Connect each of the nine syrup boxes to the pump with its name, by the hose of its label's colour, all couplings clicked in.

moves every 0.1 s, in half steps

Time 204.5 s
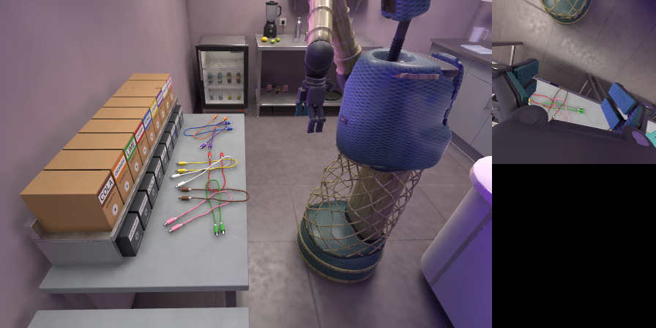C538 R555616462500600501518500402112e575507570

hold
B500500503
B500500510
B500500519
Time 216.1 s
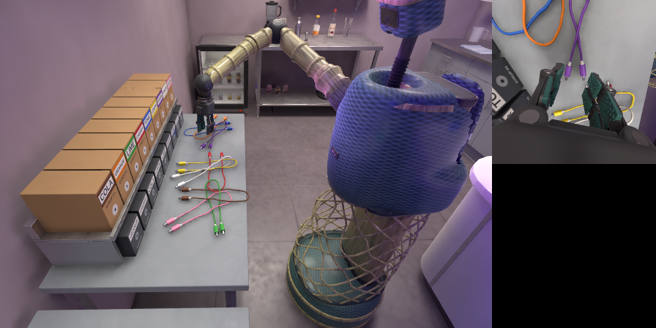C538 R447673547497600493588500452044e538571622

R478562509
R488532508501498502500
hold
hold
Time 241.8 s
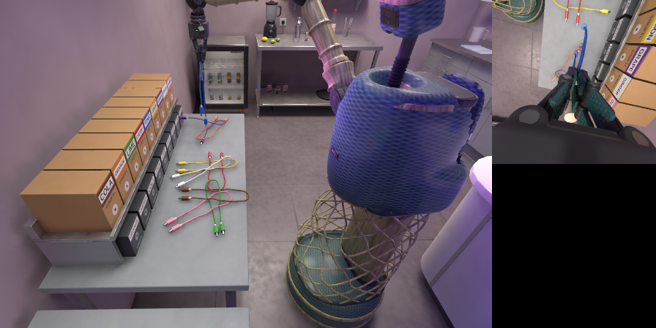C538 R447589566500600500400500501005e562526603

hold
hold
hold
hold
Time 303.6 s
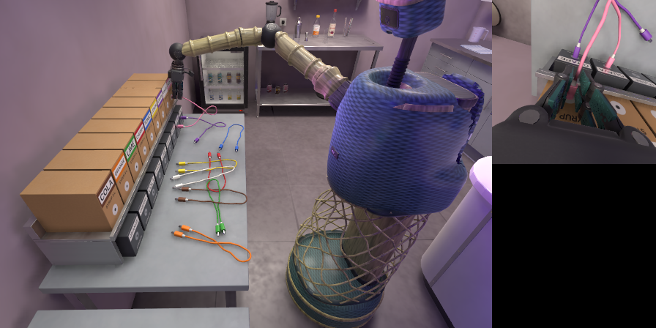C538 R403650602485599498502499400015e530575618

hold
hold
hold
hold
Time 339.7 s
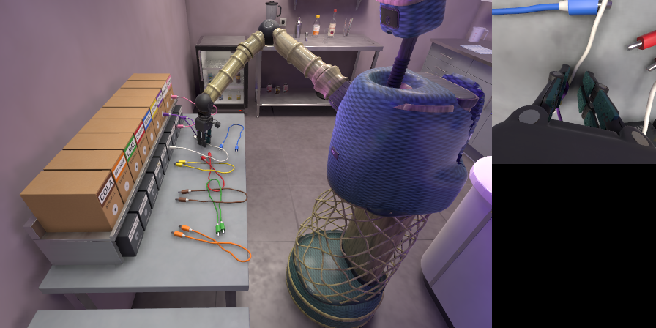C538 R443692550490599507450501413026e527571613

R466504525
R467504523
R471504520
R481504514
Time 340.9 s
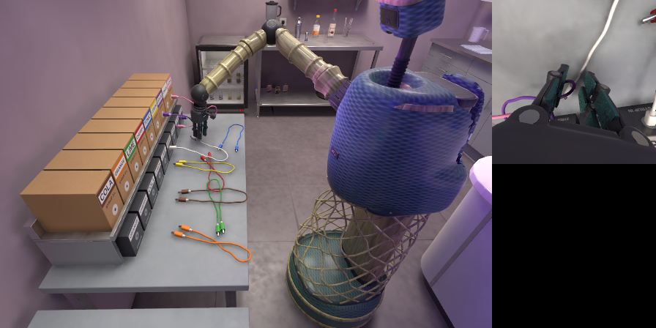C538 R438684558490599506450500413030e531571616

R513440506500500500500e531484519
R514442504e530482516
R517442501e527482512
R516442499e526484510
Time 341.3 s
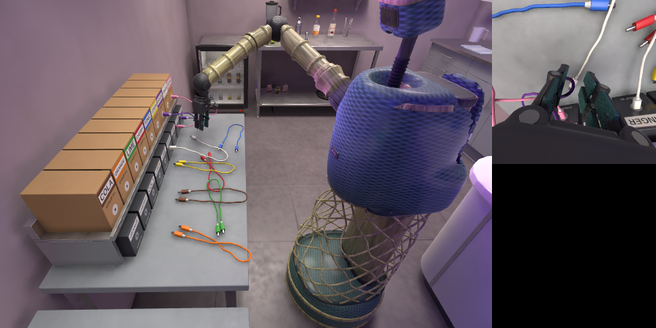C538 R441670559489599506450500413030e538567620

R513444500e524484509
R511452501e521488508
R508472498
hold
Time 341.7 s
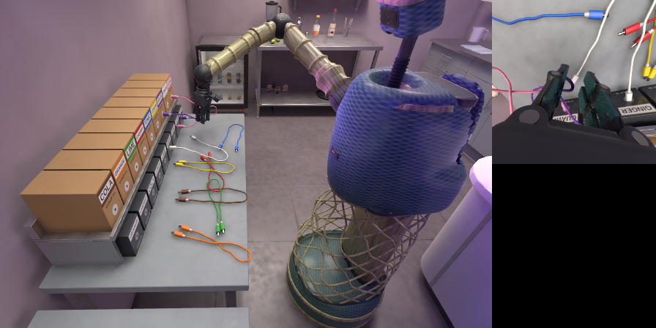C538 R443662559490599506450500413030e542565622

R499500498
hold
hold
hold
R499498496
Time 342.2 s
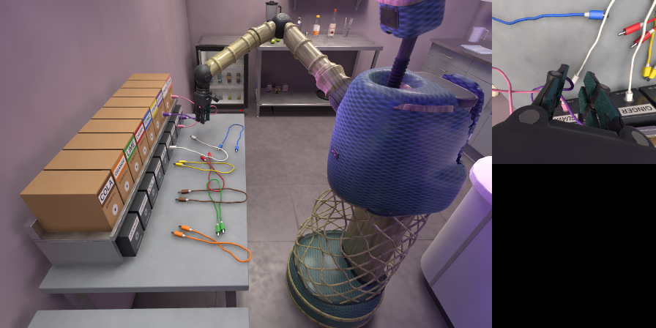C538 R443662559490599506450500413030e542565622

hold
R501498496
R501498497
hold
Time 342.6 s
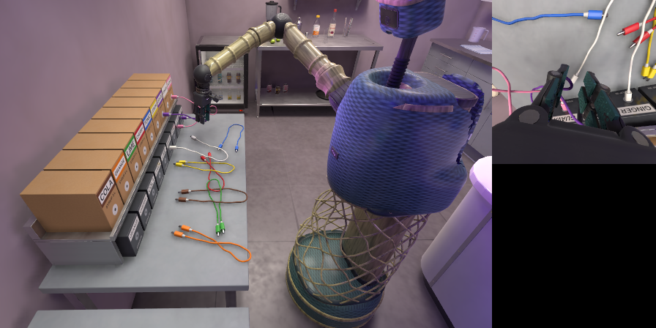C538 R443662559490599506450500413030e542564621

hold
R482496510
R464492520
R459492522
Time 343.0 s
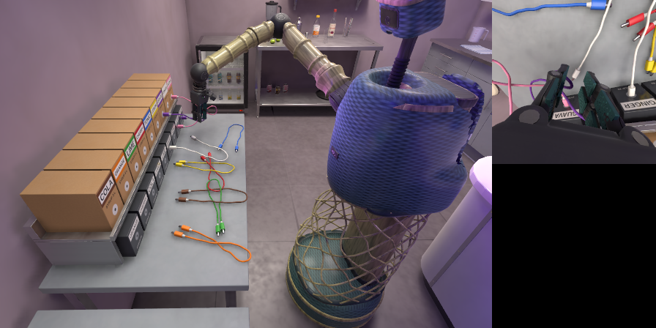C538 R438661561490599506450500413030e540564620

R461490523
R463480522501500502500
R466472519e492502496
R474464510
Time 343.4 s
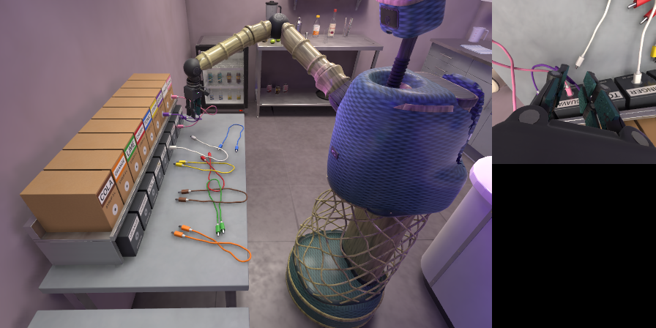C538 R430656566490599506450500413030e538564618

R483458507
R490452503
R497450499
R499452498e508490499
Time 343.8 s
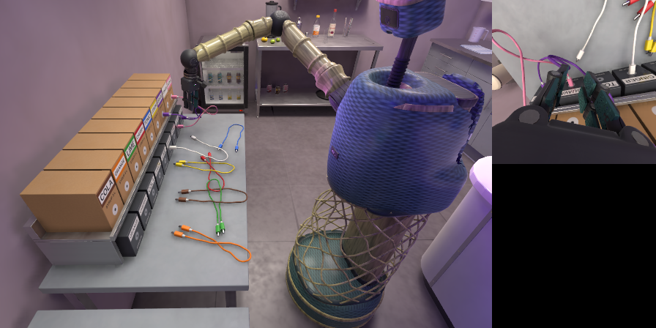C538 R428646567489599506450500413030e539561617

R497458499
R500476500
R499492498
R502498499
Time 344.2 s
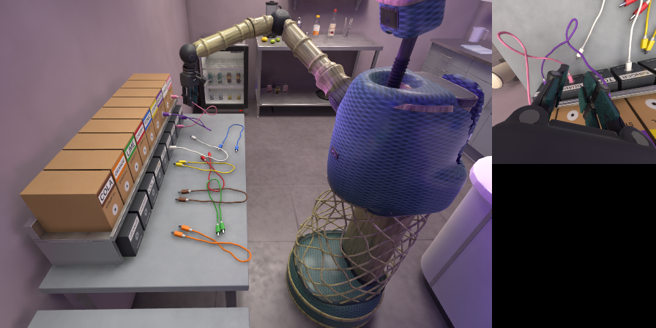C538 R428642567489599506450500413030e540560617

hold
hold
hold
R499500498
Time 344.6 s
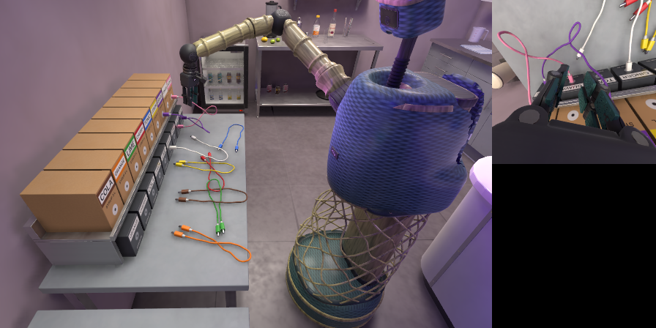C538 R428642567489599506450500413030e540560617

hold
hold
R501498496
hold
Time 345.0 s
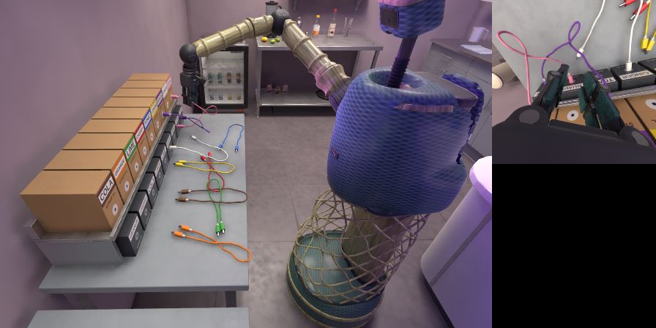C538 R428642567489599506450500413030e539560617

hold
hold
hold
hold
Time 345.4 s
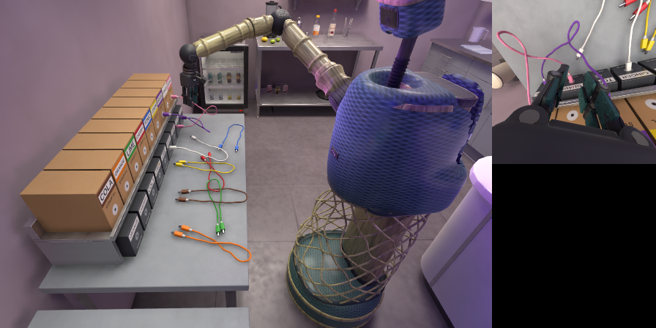C538 R428642567489599506450500413030e539560617

hold
R524498478
R551498456500500500514
R570494438500500500500e523490512
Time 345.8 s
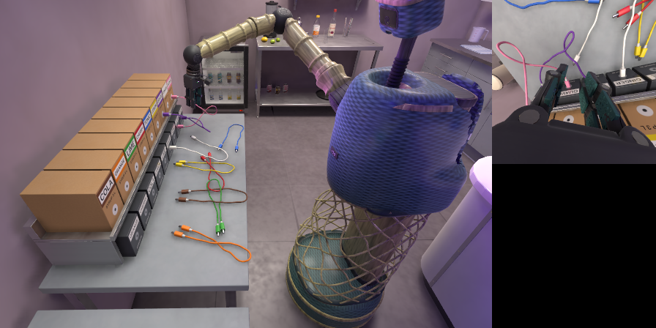C538 R435642561489599506450500413041e542558617

R580496428499502498500e519490508
R583506425496506495500e515486501
R580520428496508493500e508490499
R556552446495508491500e491504497
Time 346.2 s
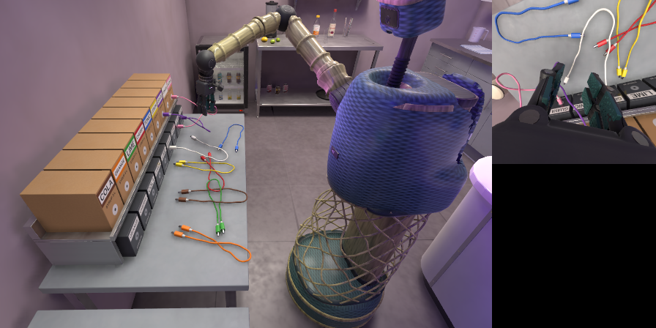C538 R452644545492600505446500416044e545556618

R528584470495508491500e475518493
R495604497495508491500e462532493
R474604517494508494500e458540494
R467596523494508494500e461542496
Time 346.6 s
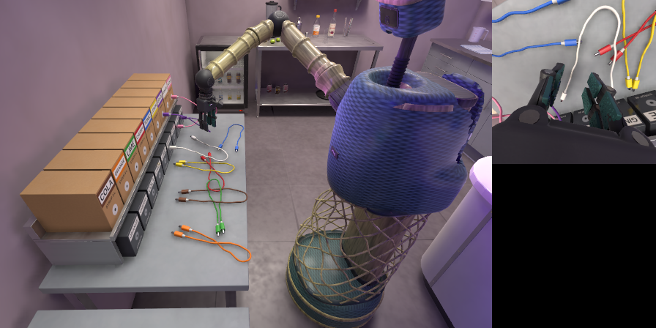C538 R451666545498600501441500419044e538561617

R471584522496506495500e465540494
R474568517497504499500
R479552513
R490528507
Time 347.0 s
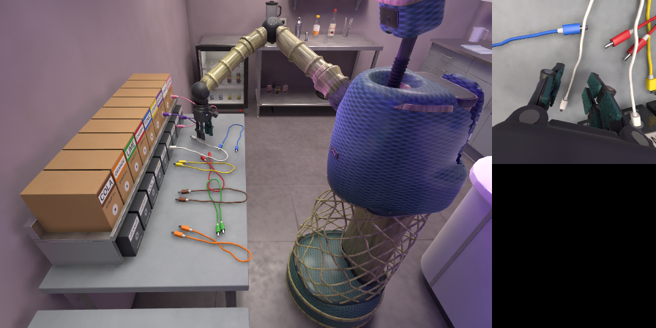C538 R446680549500600500439500421044e531568615

hold
R500498500
hold
hold
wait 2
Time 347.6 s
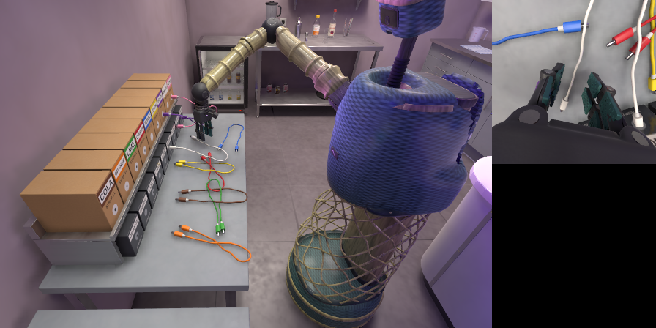C538 R445681549500600500439500421044e531568615

R501498502
hold
hold
hold
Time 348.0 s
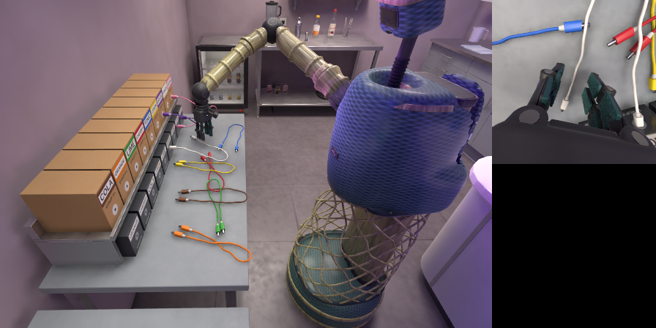C538 R445681550500600500439500421044e531568615

R501516497500500500478
R501534497e486514496
R502542499e484518495
R500540500500498500500e486516496
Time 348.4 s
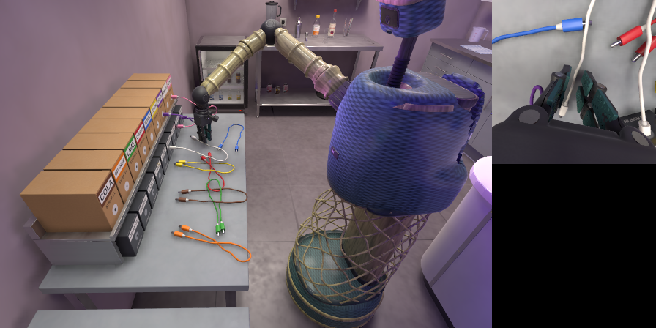C538 R446687549500600500439500421022e529571615

R500530500e489514497
R502522499e491512497
R501512497
hold
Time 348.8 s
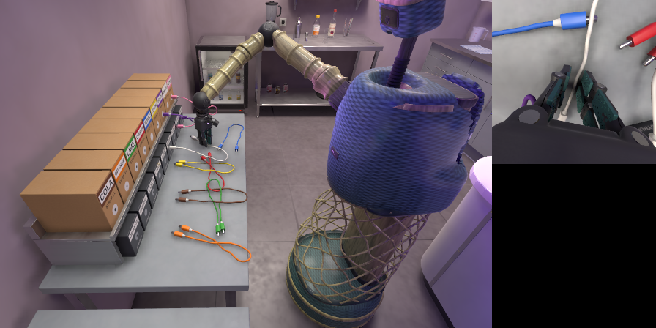C538 R445692550500600500440500420022e527573614

R501500497
R501500497500500500478
hold
hold
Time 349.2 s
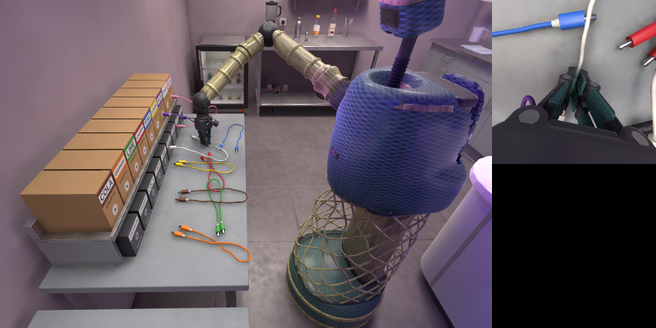C538 R445692549500600500440500420005e527573614

hold
hold
hold
R503488484500490500500
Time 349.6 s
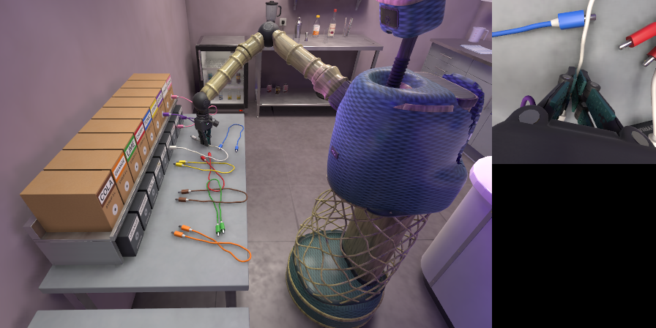C538 R446692549500600500441500420005e527573614

R503478470502478499500
R503482470502462499500
R504494473500450500500e493508498
R503500476500444500500e494514502
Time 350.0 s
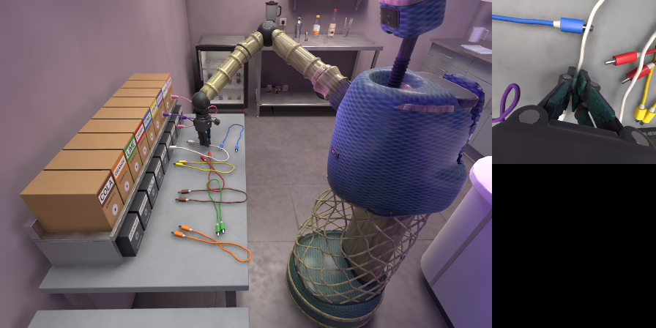C538 R446690543500600500469500405005e525572612

R501504477500448500500e490510495
R502512472500468500500e486506490
R504518472500488500539
R503514484
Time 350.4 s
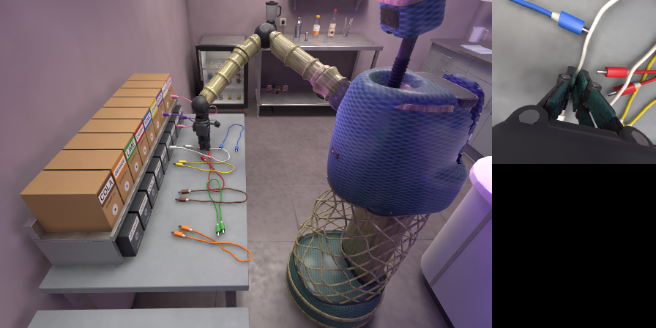C538 R447693537500600501489501401015e522574609

hold
hold
hold
hold
